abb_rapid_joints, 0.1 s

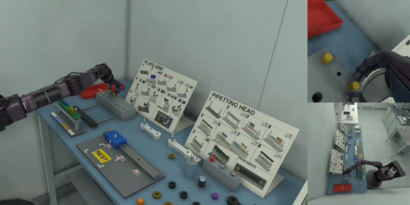R joints 107 27 -116 51 92 -54 36, 703 -216 74, 0 0 -100, 99 -14 0, 25, tips 13 20 105, 20 58 106, 5 58 105, -8 34 55, -18 33 50. Torso joints 532. Base. Camera -433 -1224 800, 75 48 -45, 56 -82 7
MoveAbsJ [106.6,26.7,-116.0,51.1,92.0,-53.7,36.0], vmax, fine, tool0;
g_MoveTo 25.2;
Set_thumb [12.8,20.2,104.6];
Set_index [19.7,58.0,105.6];
Set_middle [5.4,58.0,105.5];
Set_ring [-7.9,33.9,55.3];
Set_little [-17.9,32.8,49.7];
Set_torso [531.6];
Set_base [0.0,0.0,0.0];

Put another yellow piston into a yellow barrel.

g_MoveTo 15.5;
Set_thumb [12.8,25.2,104.6];
Set_index [19.7,52.0,105.7];
Set_middle [5.4,52.0,105.5];
Set_little [-17.6,32.8,49.1];
